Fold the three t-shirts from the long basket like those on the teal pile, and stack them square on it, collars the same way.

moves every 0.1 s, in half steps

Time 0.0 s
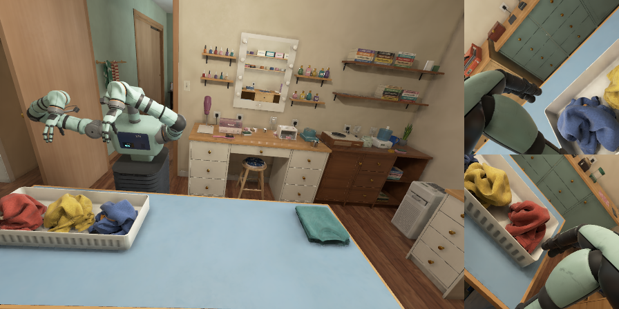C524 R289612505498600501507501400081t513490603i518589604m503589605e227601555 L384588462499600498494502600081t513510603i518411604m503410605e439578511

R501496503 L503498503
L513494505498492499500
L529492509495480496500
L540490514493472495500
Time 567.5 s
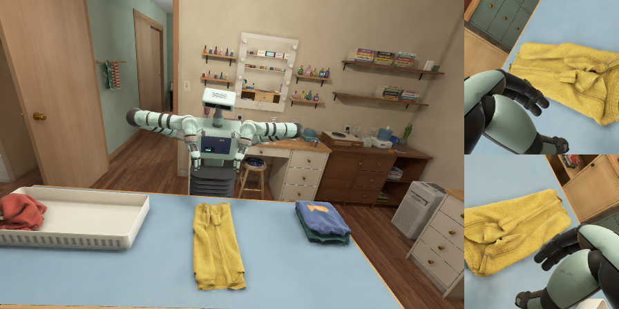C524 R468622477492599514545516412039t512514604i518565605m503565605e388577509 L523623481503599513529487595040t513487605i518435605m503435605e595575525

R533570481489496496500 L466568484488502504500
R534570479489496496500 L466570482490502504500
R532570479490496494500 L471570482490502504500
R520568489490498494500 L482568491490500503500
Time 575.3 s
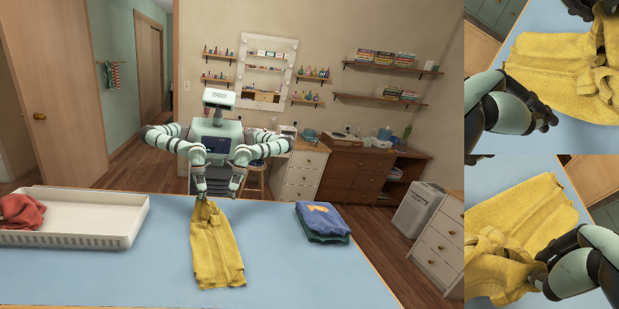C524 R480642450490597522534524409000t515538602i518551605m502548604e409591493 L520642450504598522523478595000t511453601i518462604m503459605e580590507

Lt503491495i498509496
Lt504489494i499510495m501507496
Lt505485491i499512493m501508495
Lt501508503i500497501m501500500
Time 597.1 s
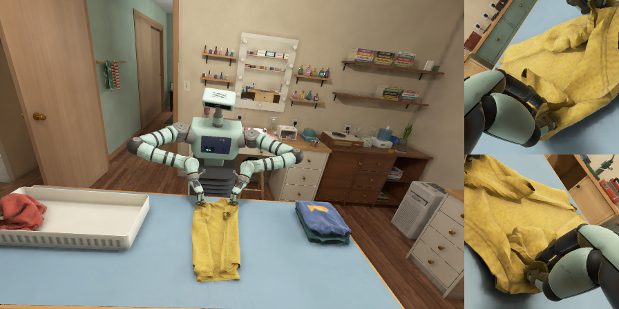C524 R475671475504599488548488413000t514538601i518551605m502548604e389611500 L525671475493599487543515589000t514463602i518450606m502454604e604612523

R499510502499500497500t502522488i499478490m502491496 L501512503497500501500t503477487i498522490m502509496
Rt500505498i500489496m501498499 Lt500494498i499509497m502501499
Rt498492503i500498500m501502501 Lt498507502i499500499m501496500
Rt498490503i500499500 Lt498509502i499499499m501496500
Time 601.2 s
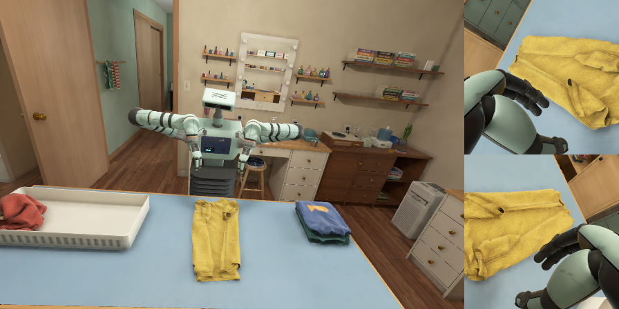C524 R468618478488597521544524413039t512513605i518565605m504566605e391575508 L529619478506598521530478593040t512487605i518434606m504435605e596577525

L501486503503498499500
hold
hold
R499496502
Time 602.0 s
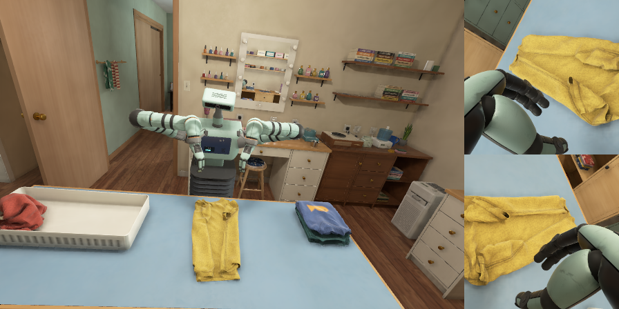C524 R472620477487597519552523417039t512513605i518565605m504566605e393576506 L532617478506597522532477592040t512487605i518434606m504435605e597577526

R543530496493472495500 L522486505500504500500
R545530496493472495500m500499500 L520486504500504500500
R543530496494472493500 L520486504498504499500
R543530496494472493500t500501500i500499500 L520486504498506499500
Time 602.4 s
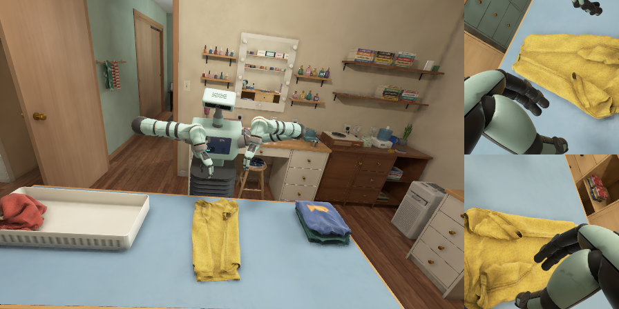C524 R481628475488599512569517430039t512513605i518565605m504565605e398583500 L536615478507598521535478591040t512487605i518434606m504435605e600577529

R543532496494472493500 L517486505500506500500
R541530495494472493500 L519486506500504500500
R541530495494472493500 L519486506501504498500
R541530495494472493500 L519486506501504498500
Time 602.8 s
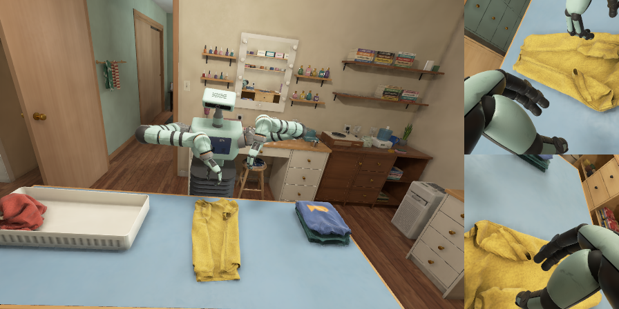C524 R491636473490599505584511447038t513514605i518564605m504565605e403592495 L541612479508597521538478590040t512487605i518434606m504435605e602577532

R541530495494472493500 L520486504500504500500
R540534497494474493500 L514488503500504500500
R536536497496478494500
R530536495498478495500
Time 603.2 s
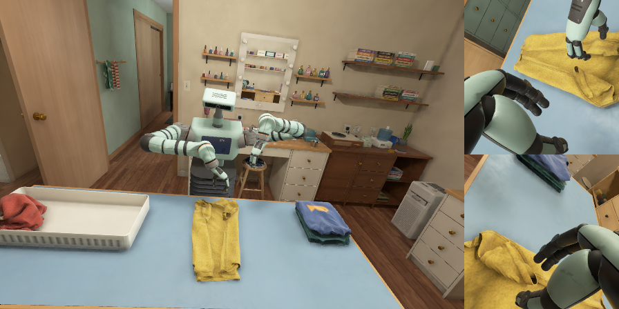C524 R499644471494600501593506464038t513514605i518564605m504565605e409601491 L543611479509597521540478589040t512487605i518434606m504435605e604577534

R530538495498478495500 L499498502
R530538495498478495500
R532538496498478495500
R532538496498478495500
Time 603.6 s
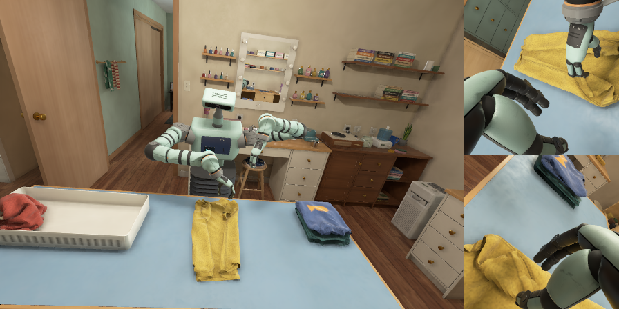C524 R506654469497600499598503481038t513514605i518564605m504565605e415611489 L544611479509597521540478589040t512487605i518434606m504435605e604577534

R532538496498478495500
R525536497499484497500
R509534499499492497500
R499530502
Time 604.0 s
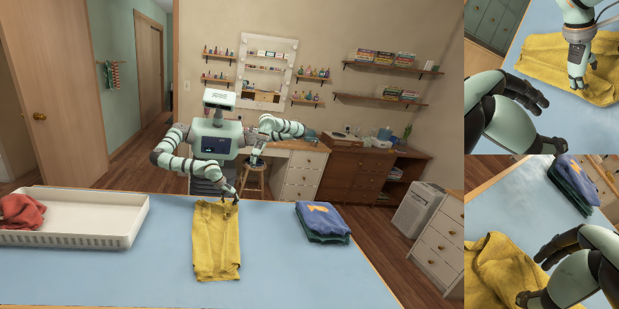C524 R511662467499600498600500491038t513514605i518564605m504565605e421619489 L544611479509597521540478589040t512487605i518434606m504435605e604577534

R497528503
R499528504
R499530502
R497530501
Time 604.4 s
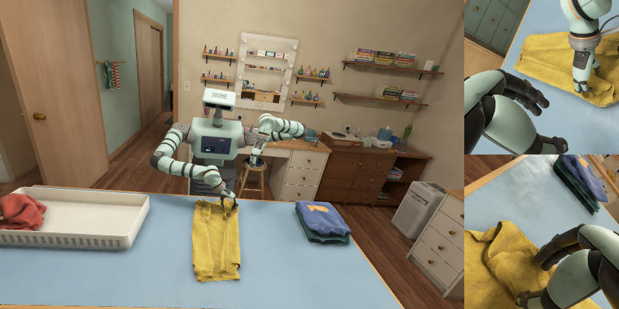C524 R511670467500600498600500491038t513514605i518564605m504565605e421624490 L544611479509597521540478589040t512487605i518434606m504435605e604577534

R497528501
R499520502
R499508504
hold
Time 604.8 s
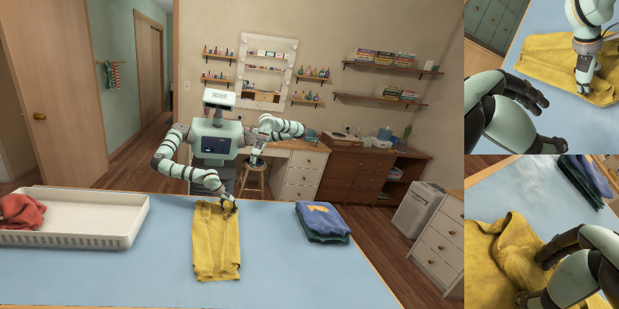C524 R511674467500600498600500491038t513514605i518564605m504565605e421627490 L544611479509597521540478589040t512487605i518434606m504435605e604577534

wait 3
R497496501 L497496503
L495496502
hold
R497498501
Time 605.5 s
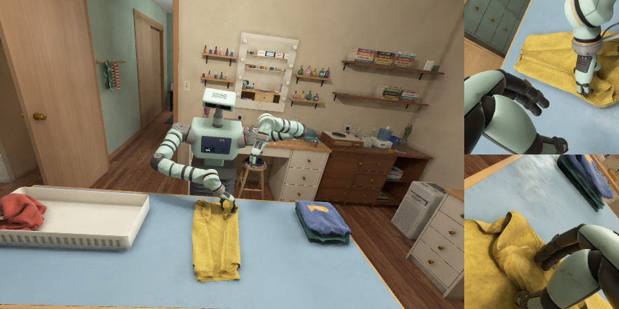C524 R511674467500600498600500491038t513514605i518564605m504565605e421627490 L543611479509597521540478589040t512487605i518434606m504435605e604577534

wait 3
Rt500501500i500499500
Rt501511498i500493499m500496499
Rt500502500i500497500m500498500
Rt500508499i500494499m500497499
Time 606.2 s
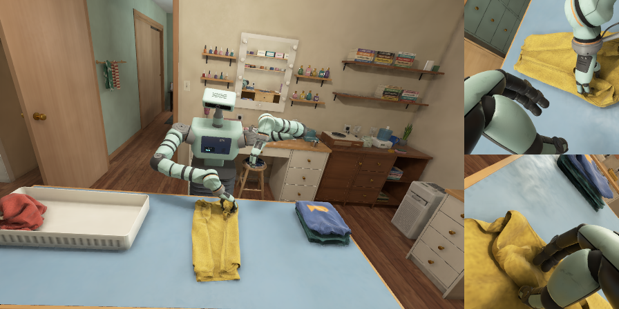C524 R510674467500600498600500491029t513519604i518560605m504562605e421627490 L543611479509597521540478589040t512487605i518434606m504435605e604577534

Rt501517496i499488498m500493499
Rt502521494i499486496m500492498
Rt503525489i499483494m500489497
Rt501513495i500490497
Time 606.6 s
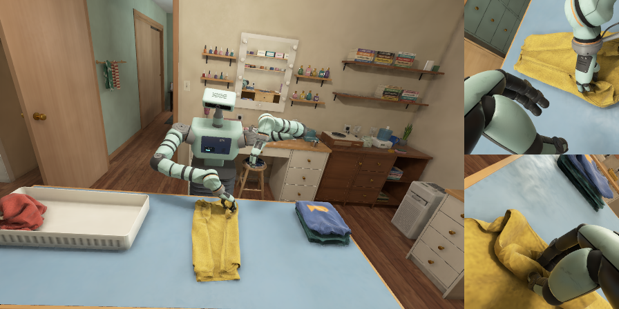C524 R510674467500600498600500491001t514537600i517549602m504552602e421627490 L543611479509597521540478589040t512487605i518434606m504435605e604577534

Rt501512495i500490497m500494499
Rt501510496i500491497
Rt502519490i500484493m500494499
Rm500494498
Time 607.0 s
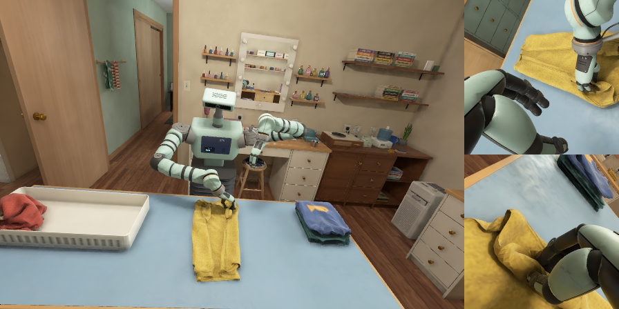C524 R510674467500600498600500491000t515537600i520549603m504549603e421627490 L543611479509597521540478589040t512487605i518434606m504435605e604577534

Rt503524485i498479490m500491497
Rt504525484i495480490m501491496
Rt504525484i495480490m501490496
Rt505526484i497478489m501490496
Rt506526483i498477488
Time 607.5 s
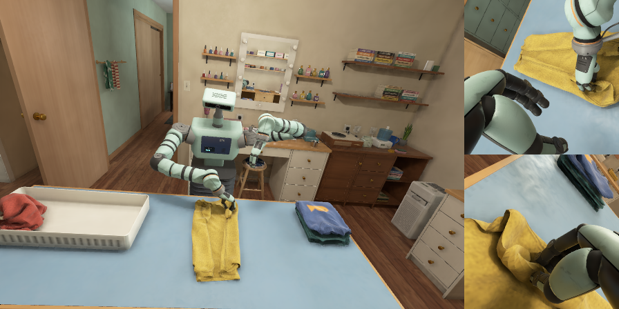C524 R510674467500600498600500491000t512539600i518547604m504548604e421627490 L543611479509597521540478589040t512487605i518434606m504435605e604577534

Rt506527483m500488495
Ri498476487
Rt506528482
Ri498475486m502488494
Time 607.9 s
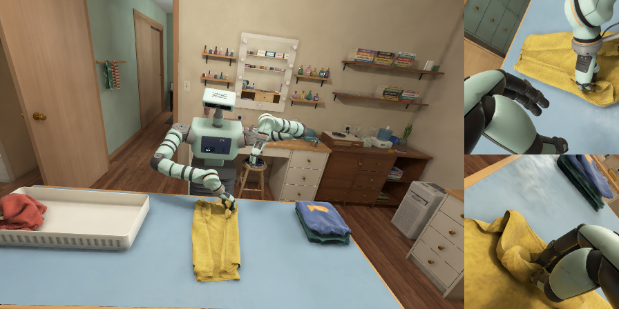C524 R511674467500600498600500491000t511539601i518547605m502547604e421627490 L543611479509597521540478589040t512487605i518434606m504435605e604577534

hold
Rt507528481
hold
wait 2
R490484503500500496500
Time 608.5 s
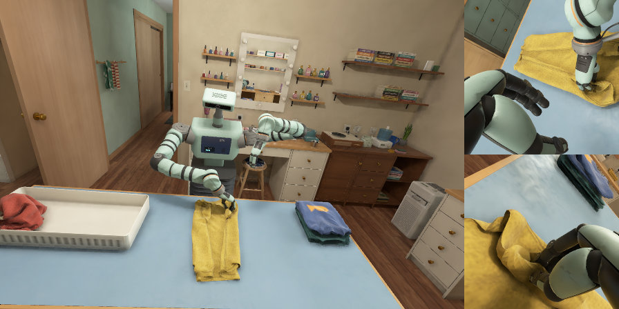C524 R510674467500600498600500491000t512539601i519547605m503547604e421627490 L543611479509597521540478589040t512487605i518434606m504435605e604577534

R482472501500500489500t506529481
R480468501502500486500
R480470503502500486500i497475486m501487494
R476480501501500487500i497474486
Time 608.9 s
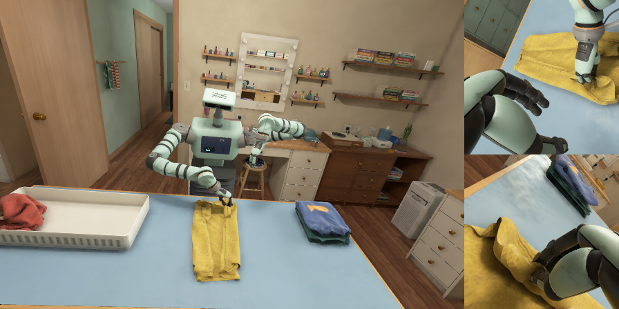C524 R507668467509600499599491490000t512539601i519547605m504548605e414627492 L543611479509597521540478589040t512487605i518434606m504435605e604577534

R473490498501498492500t506529480m500486493e471504508
R472494500501496492500
R472494500499496491500
R471496501499498491500
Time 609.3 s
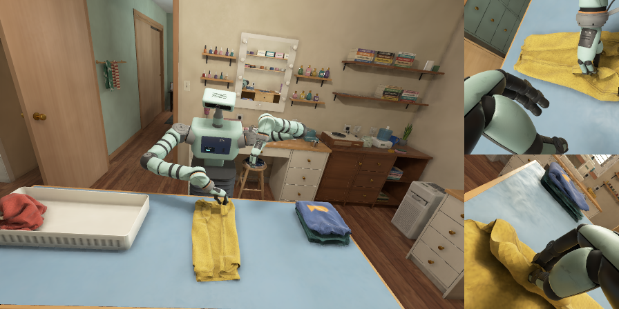C524 R501667466516599499598484493000t514539602i519547605m508548605e407628494 L543611479509597521540478589040t512487605i518434606m504435605e604577534

R472496500501498492500
R474502500501496492500
R476508501499496491500
R476512501499496491500
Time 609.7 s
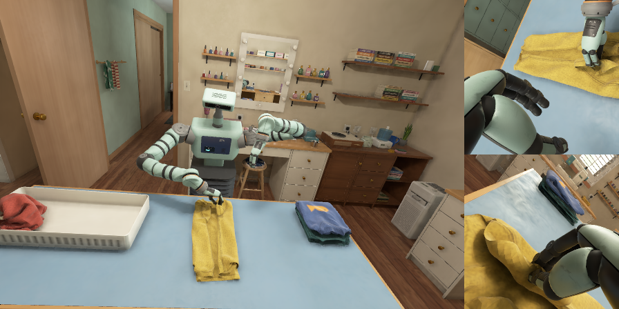C524 R496668466523597499597477495000t514539602i519547605m507548605e401632497 L543611479509597521540478589040t512487605i518434606m504435605e604577534

R477510499499496491500
R485506500500496494500
hold
hold
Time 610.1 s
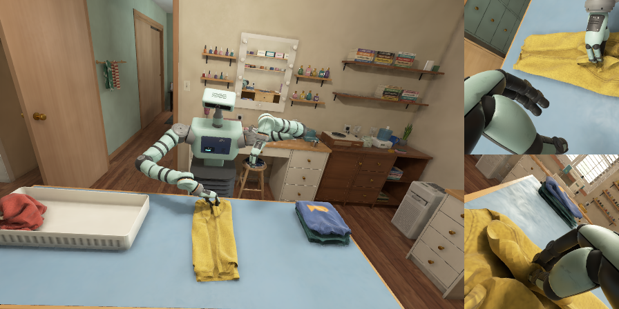C524 R493670466527596500596473497000t514539602i519547605m507548605e398635500 L543611479509597521540478589040t512487605i518434606m504435605e604577534

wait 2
Rt505530480
Rt503522488i497480490m497489494
Rt500505498i498493496m497496497
Rt499491503i499502500m497501500
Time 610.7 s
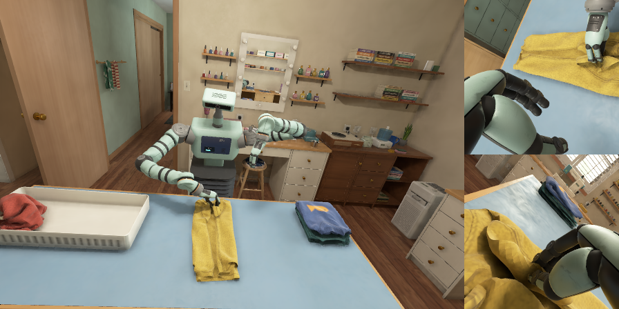C524 R493670466527596500596473497000t513538602i519547605m506548605e398635499 L543611479509597521540478589040t512487605i518434606m504435605e604577534

Rt500489503i499503500m498502500
Rt501488503i499503500m498502500
Rt500494501m499502500
Rt500499500i500501500m500501500
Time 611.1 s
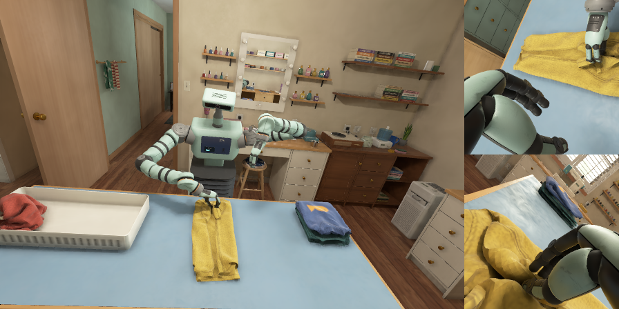C524 R493670466527596500596473497011t513527605i517550605m503550605e398635499 L543611479509597521540478589040t512487605i518434606m504435605e604577534

Rt500499500i500502500m500502500
Rt500497500i500504500m500504500
hold
hold
hold
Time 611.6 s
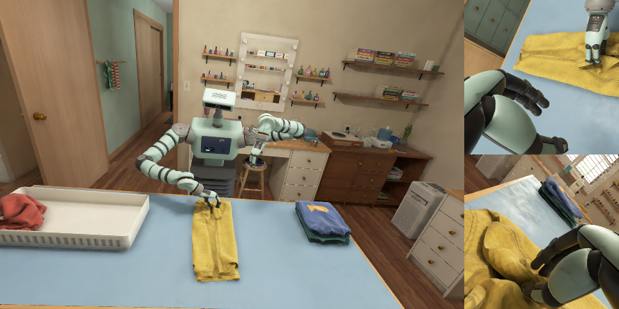C524 R493670466527596500596473497018t512524605i517555605m503555605e398635499 L543611479509597521540478589040t512487605i518434606m504435605e604577534

hold
Rt500498500i500502500m500502500
Rt500495500i500505500m500505500
hold
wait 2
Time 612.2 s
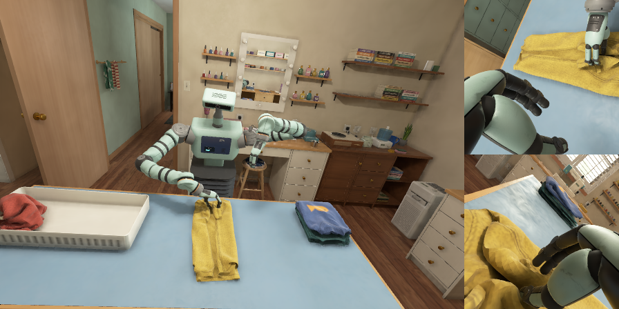C524 R493670466527596500596473497027t512520605i517559605m503559605e398635499 L543611479509597521540478589040t512487605i518434606m504435605e604577534

hold
Rt500498500i500501500m500502500
Rt500495500i500505500m500505500
hold
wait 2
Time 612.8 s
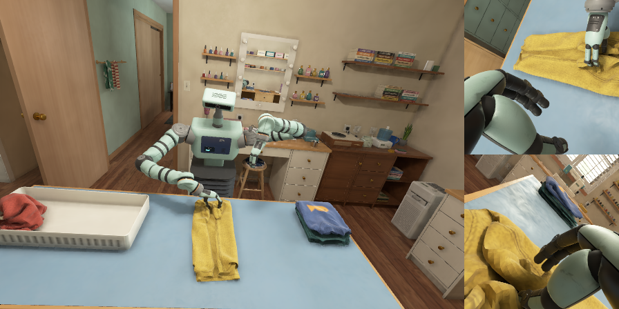C524 R493670466527596500596473497037t512515605i517564605m503564605e398635499 L543611479509597521540478589040t512487605i518434606m504435605e604577534

hold
R499494502 L497502503t500501500m500499500
R497484503501504503500 L485518505497502503500
R492472503501506507500t501499500 L471538508492506503500i500499500
R491466505501506507500 L467546508492506503500
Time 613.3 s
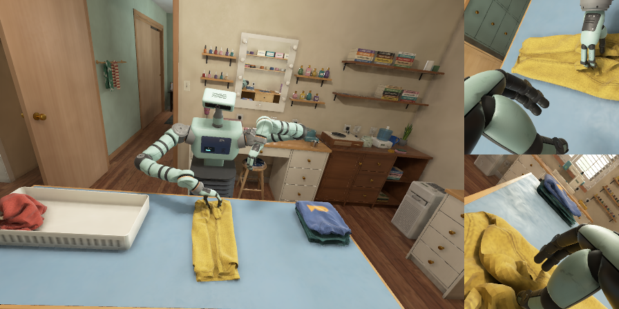C524 R492667466525597500597475495037t512515605i517564605m503564605e397632499 L540616479508598518542480589041t512487605i518434606m504434605e604579533

R492466503501506507500t500499500i500501500m500501500 L467546508491506505500t500501500m500499500
R492466503501506507500 L464546509491506505500
R490466503501506507500t500499500 L466546510491506505500t500502500i500499500m500499500e496516483
R490466504501506507500 L467546508491506505500m500499500
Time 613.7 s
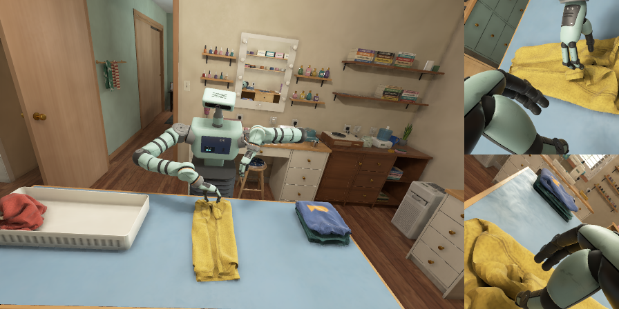C524 R490660466519598500598481490039t513514605i517565605m503565605e396625498 L532627480505599512546487588042t512488605i518433606m504433605e604583530

R491468507501508507500t500499500 L468544511491504505500
R485484509501518507500 L475544509494504504500
R481494510501528507500t500499500i500501500m500501500 L481540505497502503500
R479500515501530507500 L483538506497500503500
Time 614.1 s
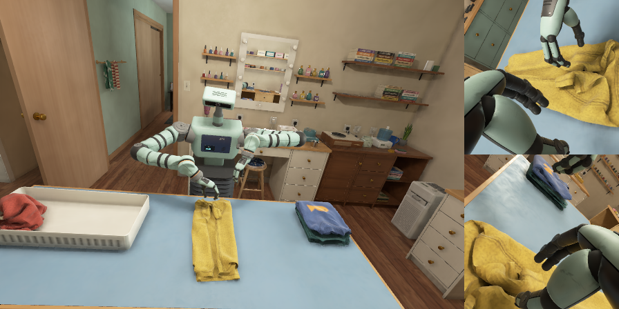C524 R487656468514599499596486476040t513513605i517565605m503565605e393618499 L526637481503600507549493587044t512489605i518433606m504432605e602588526

R478500517501530507500t500499500 L484536507495502502500
R478502517503532508500 L484536507495502502500
R478502517503532508500t500499500i500501500m500501500 L483536506495502502500
R479502515501532507500 L483536506497502503500
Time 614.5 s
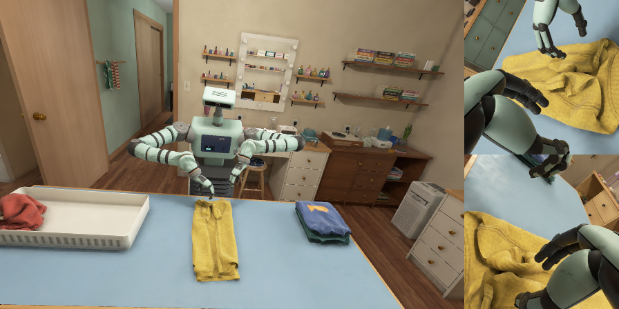C524 R482657472508600498588492453041t513512605i517566605m503566605e389614501 L522646482501600503550497586044t512489605i518433606m504432605e601593523

R480502513501532507500t500499500 L484538507497502503500
R479502515503532508500 L484538507495502502500
R479500515503532508500t500499500i500501500 L483536506495500502500e490526483
R481500516501532507500 L484536507497500503500
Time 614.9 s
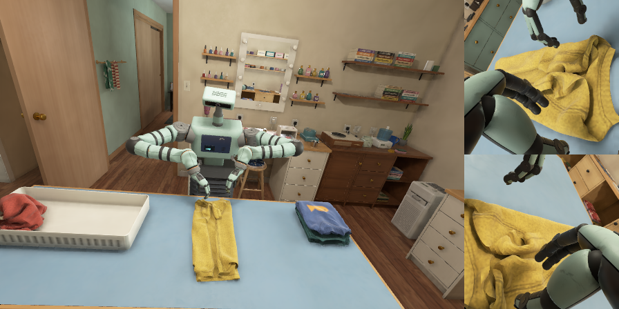C524 R478658475502600499574498433043t512512605i517567605m503567605e387612502 L519655482499600501551500586044t512489605i518433606m504432605e600599519

R481500514501530507500 L487534506497502503500
R490498509502518505500 L491520505
hold
R499498502
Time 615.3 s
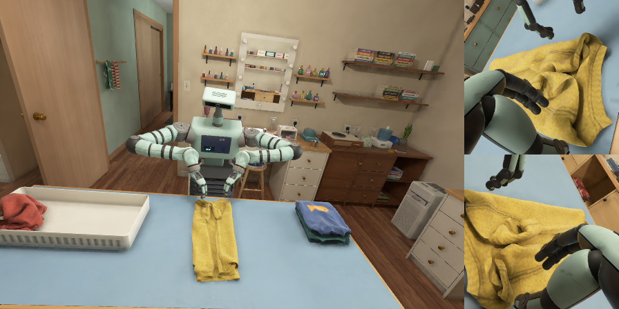C524 R476658477498600500564501423043t512511605i517567605m503567605e388610501 L517660483498600499552502586044t512489605i518433606m504432605e599603518

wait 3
R501498503 L502496501
hold
R501498503
hold
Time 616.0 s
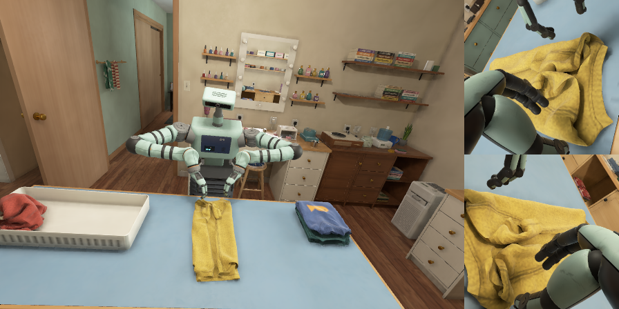C524 R476659477498600500564501423043t512511605i517567605m503567605e388610501 L517660483498600499552502586044t512489605i518433606m504432605e599603518

hold
R499514504t500499500i500501500m500501500 L499514502498504499500
R496530505m500502500 L500528500498508499500
R497534503 L500532500500508500500
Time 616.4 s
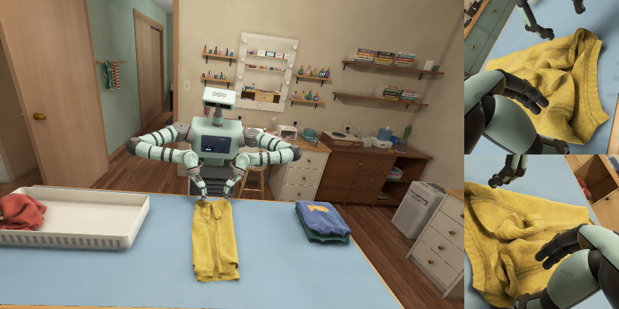C524 R475663478498600500564501423045t512511605i518568605m503568605e388613501 L517665482498600499555502584044t512489605i518433606m504432605e599606518

R497534503t500498500i500501500 L500534500500508500500
R494534504 L500534500500508500500
R494534504i500501500m501501500e497520501 L500532500500508500500
R496534505i500501500 L500532500498510499500
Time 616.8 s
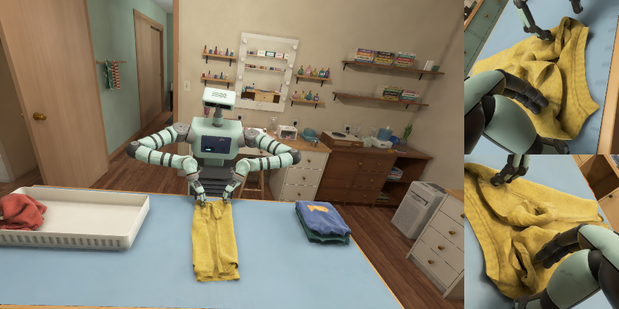C524 R474672478498600500564501423047t512509605i518569605m503569605e387618502 L517673482498600499560502580044t512489605i518433606m504432605e599612518

R497530503m500501500 L503530499500508500500
R499516504 L502516501500504500500
R500504504
R499502502
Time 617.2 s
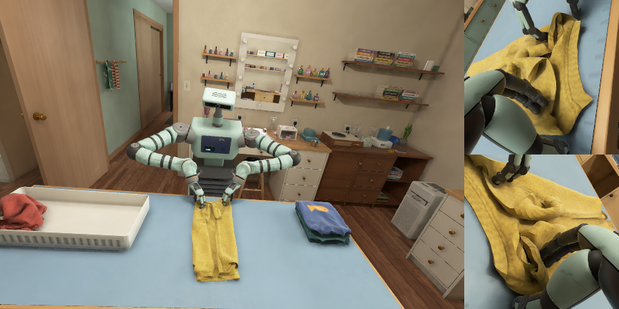C524 R474675478499600499564500423048t512509605i517570605m503570605e387621502 L517675482498600498563503578044t512489605i518432606m504432605e600615519

L500504500
Rt500502500i500497500m500497500 Lt501497500i500503500m500502501
Rt501504500m500498500 Lt501494499m500501500
Rt501518497i500488499m500494499 Lt501482497i500511498m500505499
Rt500502500i500497500m500497500 Lt500498500i500502500m500501500
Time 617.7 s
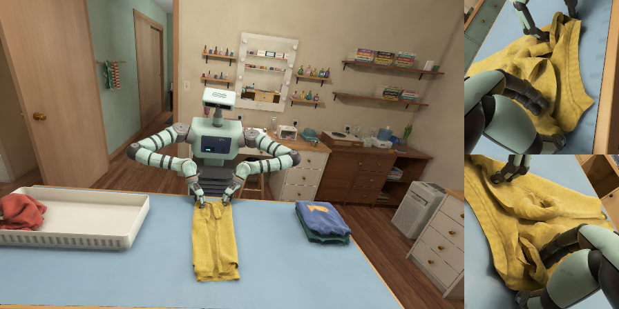C524 R474675478499600499564500423035t513519604i517565605m503566604e387621502 L517676481498600498563503578030t513479603i518437605m504436604e600615519

Rt501511498i500491499m500494500 Lt501490499i500509499m500505500
Rt501518495i500485497m500491499 Lt501492499i500509499m500505500
Rt502522493i500483496m500491498 Lt501489498m500506500
Rt502518494i500485497m500491499 Lt501483494i499514496m500508498
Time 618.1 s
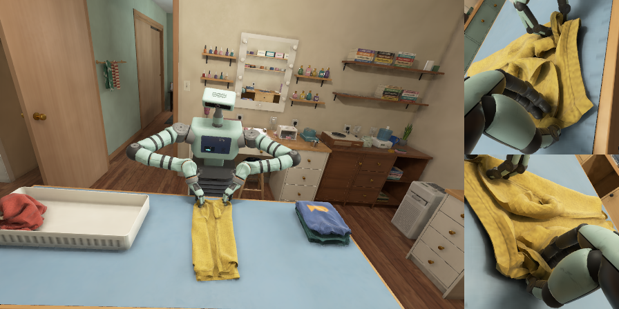C524 R474675478499600499564500423007t514535599i518552602m503558603e387621502 L517676481498600498563503578016t514471602i518444604m504441604e600615519

Rt501511497i500490498m500493499 Lt501484494i499514496m500509498
Rt500505499i499493499 Lt502484493i499515496m500509498
Rt500502500i499495499m500497500 Lt501490496i500510497
Rt501511496i499489497m500494499 Lt503480489i500518493m500508498
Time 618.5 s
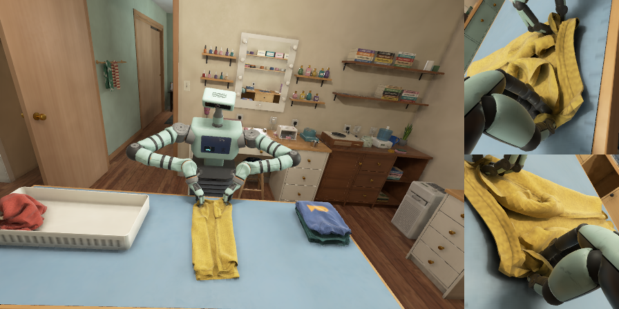C524 R474675478499600500564501423003t514536601i517551603m503553603e387621502 L517676481498600499563502578002t514464600i518450603m504449602e600615519

Rt501510496 Lt503479489m500508498
Rt502520489i500482492m501491497 Lt503475485i497520491m500509497
Rt504526484i499477489m501489496 Lt503473484i493519492m501510497
Rt503527483 Lt504473483i493520491m501510496
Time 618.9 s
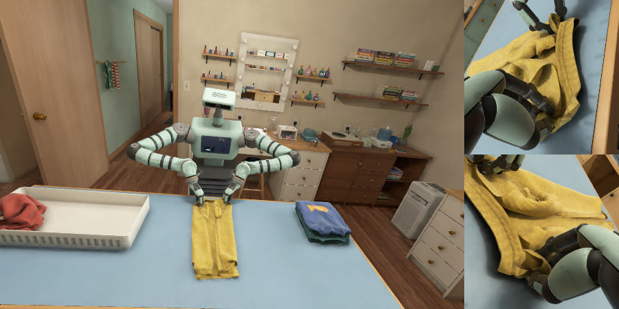C524 R474675478499600500564501423000t515537601i521549604m504549603e387621502 L517676481498600499563502578000t512463601i519452604m504452603e600615519

Rm500490496 Lt505472483i496522489m501510496
Rt503528482i496476488m500489495 Lt506471482i497524488m500511496
Lm500511495
Rt504529481 Lt506470481i497524487m500512495
Ri497475487m501489495 Li497525486
Rt504530481
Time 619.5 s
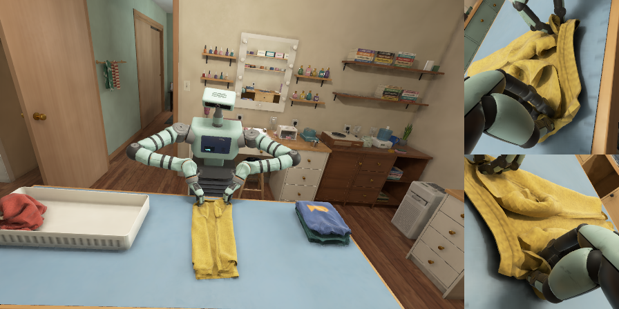C524 R474675478499600500564501423000t515537601i519549605m504547604e387621502 L517676481498600499563502578000t512463602i519452605m503453604e600615519

Lt507469480m501512494
Ri497474486
Rm499488494
Rt504531480
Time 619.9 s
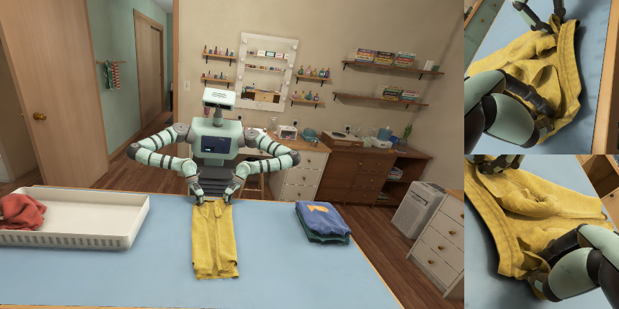C524 R474675478499600500564501423000t515537602i519549605m505547604e387621502 L517676481498600499563502578000t511463602i519452605m500454604e600615519

R500492500 L503494499
R499478497501504503500 L501480496503496499500
R500466496503506503500i497473485 L500468494503492497500i497526486
R501460498503504503500t504531479m500488494 L500460494503492497500e491464490
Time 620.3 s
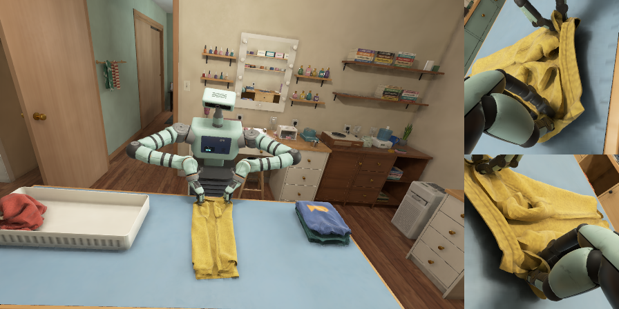C524 R474670477497600501562503421000t515537602i519549605m504547604e387618501 L517671480499600501560500580000t511463602i519452605m500454604e599612518

R501460498503504503500 L501458496503492497500t507469479
R500460496505504504500 L501460496504492495500t507468479i497526485m504512494
R500468496 L500468496503494497500
R500486500502502501500
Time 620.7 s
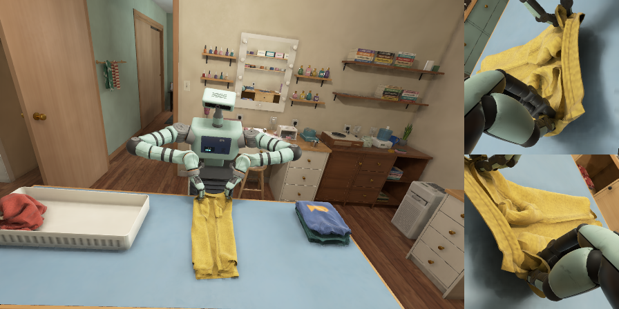C524 R474663476495600504560506420000t514537602i519549605m504547604e389612500 L517664479501600503556497583000t512463602i519453605m507453605e598604517

hold
hold
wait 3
R503482493502502501500 L500482489503496499500
R505468483503506503500 L501466477506492496500
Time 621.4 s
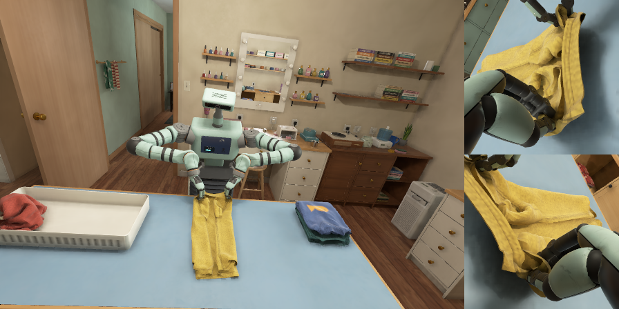C524 R474662476495600505559507419000t514537602i519549605m504547604e389611500 L517663478501600504555496584000t512463602i519453605m507453605e597603516

R504464480505506504500 L502462473506492496500
R504464480505506504500 L502462473506492496500
R504462480505506504500 L502460473506490496500
R505464478507506505500 L503462471506490496500
